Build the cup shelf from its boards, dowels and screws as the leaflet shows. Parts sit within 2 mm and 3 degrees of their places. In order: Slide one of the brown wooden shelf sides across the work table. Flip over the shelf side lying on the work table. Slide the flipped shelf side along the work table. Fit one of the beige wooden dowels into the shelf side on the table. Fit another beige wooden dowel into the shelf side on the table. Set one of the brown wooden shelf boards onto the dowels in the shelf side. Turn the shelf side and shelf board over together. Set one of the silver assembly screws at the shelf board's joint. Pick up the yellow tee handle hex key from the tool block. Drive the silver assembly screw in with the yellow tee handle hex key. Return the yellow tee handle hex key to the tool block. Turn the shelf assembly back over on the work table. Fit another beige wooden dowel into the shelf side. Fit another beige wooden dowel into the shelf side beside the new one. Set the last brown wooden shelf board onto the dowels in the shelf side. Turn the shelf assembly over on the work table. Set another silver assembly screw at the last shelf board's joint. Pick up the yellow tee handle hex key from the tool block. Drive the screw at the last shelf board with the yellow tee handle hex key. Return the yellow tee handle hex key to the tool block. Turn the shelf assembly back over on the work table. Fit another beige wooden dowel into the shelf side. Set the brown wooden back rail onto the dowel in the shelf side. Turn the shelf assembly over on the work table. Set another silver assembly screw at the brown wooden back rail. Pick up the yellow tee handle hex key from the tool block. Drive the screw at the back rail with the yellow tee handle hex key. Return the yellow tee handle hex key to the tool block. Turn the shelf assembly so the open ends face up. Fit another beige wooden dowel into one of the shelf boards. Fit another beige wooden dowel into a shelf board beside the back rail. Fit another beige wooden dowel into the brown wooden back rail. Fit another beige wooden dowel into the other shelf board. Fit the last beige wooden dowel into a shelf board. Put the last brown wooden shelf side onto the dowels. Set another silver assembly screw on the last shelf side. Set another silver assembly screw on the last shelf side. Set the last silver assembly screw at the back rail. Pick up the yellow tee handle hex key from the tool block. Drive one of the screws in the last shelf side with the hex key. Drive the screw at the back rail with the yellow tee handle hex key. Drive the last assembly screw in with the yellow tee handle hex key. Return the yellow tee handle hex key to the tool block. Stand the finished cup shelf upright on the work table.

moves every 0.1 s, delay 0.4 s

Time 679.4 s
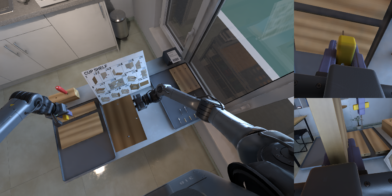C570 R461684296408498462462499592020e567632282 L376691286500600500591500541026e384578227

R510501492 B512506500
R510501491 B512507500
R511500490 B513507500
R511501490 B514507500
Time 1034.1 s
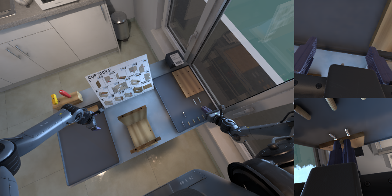C572 R604726307473569567405490472006e640605261 L414722282500600501461500592094e397596236

R469496494486509503500
R470497493485508503500
R471498493485508504500
R472498494486508504500
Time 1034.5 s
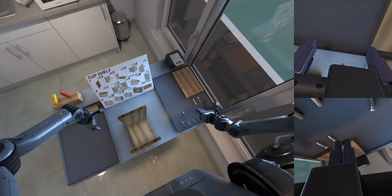C572 R592722303476581554403479488006e642598265 L414722282500600501461499592094e397596236

R470497493486509503500
R469496493485509503500
R469495493485509504500
R470495493485509503500
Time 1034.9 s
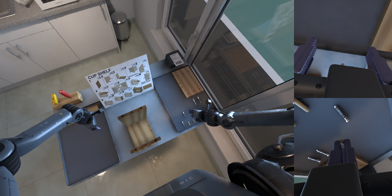C572 R579721300478590538404474507006e641597269 L414722282500600501461499592094e397596236

R470495492485508503500
R469495492485509504500
R469496491485509503500
R469498490485509503500e481516511
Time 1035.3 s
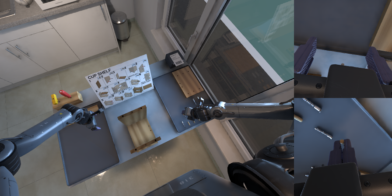C572 R565719297477595521408472526006e637600272 L414722282500600501461499592094e397596236

R470502488485509504500
R472505486486508504500
R473506484487508503500
R473506485487508503500
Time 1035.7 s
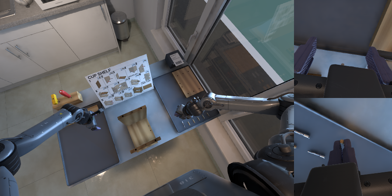C572 R551717293474596503414475544006e631607276 L414722282500600501461499592094e397596236

R472506485486508503500
R471507484486509503500
R472507484487508503500
R473506484488507503500
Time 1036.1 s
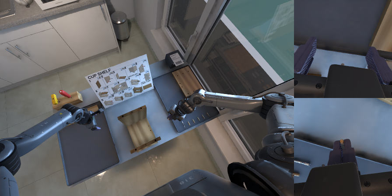C572 R539719287468594486422482560006e622615279 L414722282500600501461499592094e397596236

R475507485491506502500
R478509485494504502500
R480511485496502501500
R482512486498501500500
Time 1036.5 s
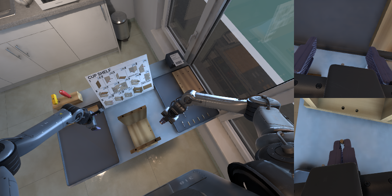C572 R526722280460587471431492572006e613623279 L414722282500600501461499592094e397596236

R485511489499501500500
R489511491
R494509495
R498507498500500501500
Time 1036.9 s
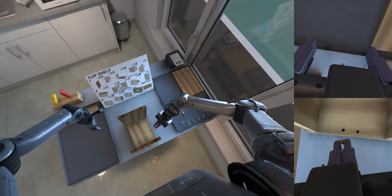C572 R516726274456583465436499577006e606629277 L414722282500600501461500592094e397596236

R501506500
R500504500
hold
hold
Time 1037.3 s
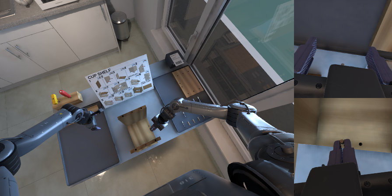C572 R510730270456582464437500578006e601633275 L414722282500600501461500592094e397596236

hold
hold
R500501501
hold
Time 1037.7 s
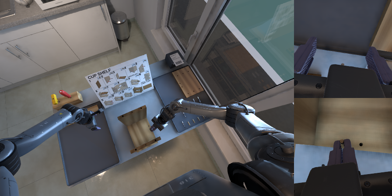C572 R510732270455582464437499578006e600633275 L414722282500600501461499592094e397596236

hold
hold
hold
R499501500
hold
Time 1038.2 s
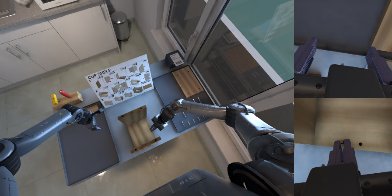C572 R510732270455582464437499578006e600633275 L414722282500600501461499592094e397596236

R500501500
R501502500
hold
R500502499
R500502500
R500502500
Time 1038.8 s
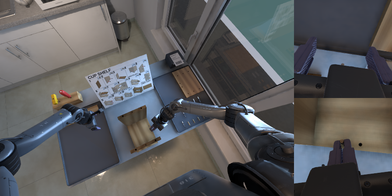C572 R510733270455582464437499578006e599634275 L414722282500600501461499592094e397596236

hold
R500501500
R500502500
R500503500
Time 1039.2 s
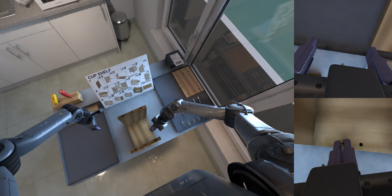C572 R510734270455582464437499578006e599634275 L414722282500600501461499592094e397596236

R500503500
R500503499
R500504499
hold
R500504499
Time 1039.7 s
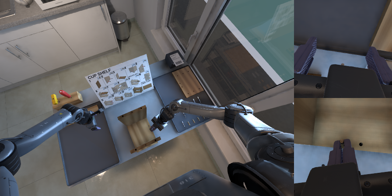C572 R510734270455582464437499578006e599634275 L414722282500600501461499592094e397596236

R500505499
R500505499
R500505499
R500506499
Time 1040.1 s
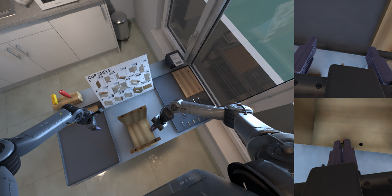C572 R510734270455582464437499578006e598634274 L414722282500600501461499592094e397596236

R500506499
R500506499
R500507499
R500507499
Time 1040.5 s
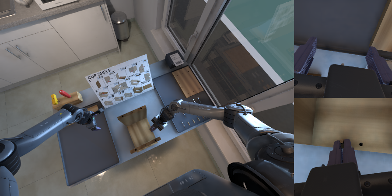C572 R510735270455581464437499578006e598634274 L414722282500600501461499592094e397596236

R500507499
hold
R500508499
hold
